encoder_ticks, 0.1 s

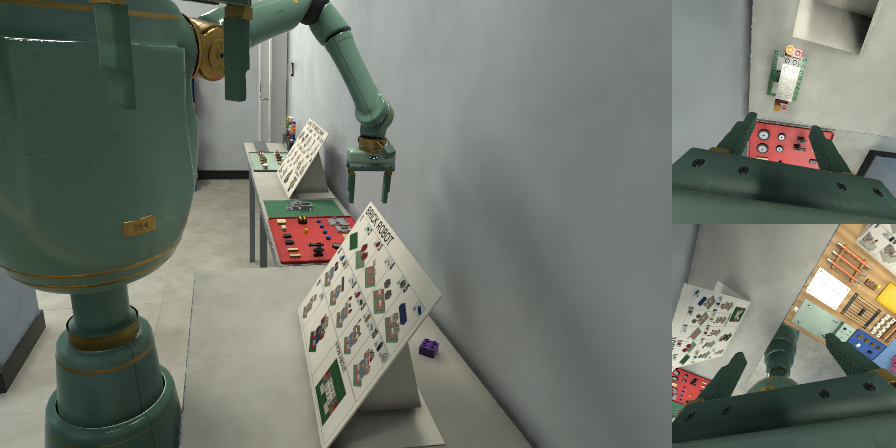R joints 126 30 -105 90 -99 114 -160, 451 -148 528, 0 0 -100, 0 -100 0, 110. L joints -7 115 -43 106 121 -40 -41, 247 569 228, 1 0 -100, -74 -68 0, 74. Torso joints 475. Base. Camera 797 -432 567, -51 79 -34, 83 55 6
3479,2392,855,3076,925,3343,222,110,1967,3359,1554,3254,3429,1591,1587,74,475,0,0,2048

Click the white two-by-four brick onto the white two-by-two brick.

3479,2392,854,3075,925,3343,221,110,1999,3380,1515,3258,3456,1589,1553,99,475,0,0,2048
